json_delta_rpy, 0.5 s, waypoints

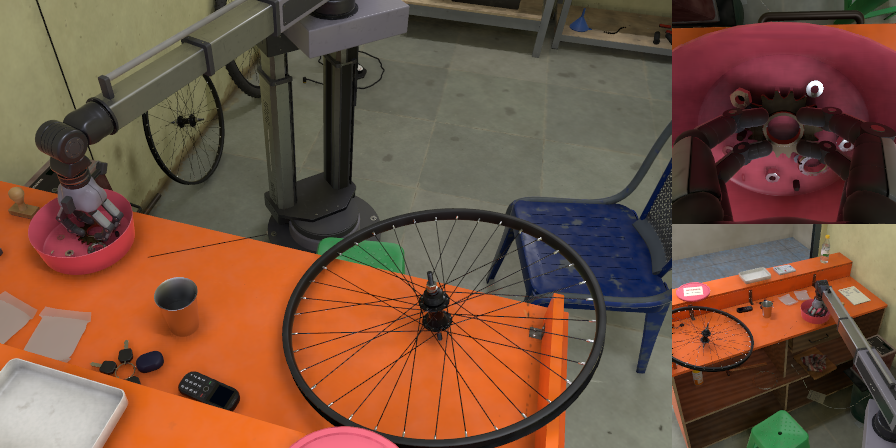R 518 -855 8, 0 0 -100, 72 70 0, 24, tips 19 -21 130, 18 19 130, -18 20 130, -18 -20 131. Camera 1584 -861 957, -62 36 -70, 49 87 1

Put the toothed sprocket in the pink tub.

{"arm": {"position": {"x": 0.1, "y": -0.1, "z": -0.2}, "rotation": {"roll": 0.0, "pitch": 0.0, "yaw": 0.1}, "grip": 0.23, "thumb": {"thumb_x": 0.0, "thumb_y": -2.7, "thumb_z": 0.1}, "index": {"index_x": 0.0, "index_y": 2.6, "index_z": 0.3}, "middle": {"middle_x": 0.0, "middle_y": 2.5, "middle_z": 0.2}, "ring": {"ring_x": 0.0, "ring_y": -2.6, "ring_z": 0.3}}}
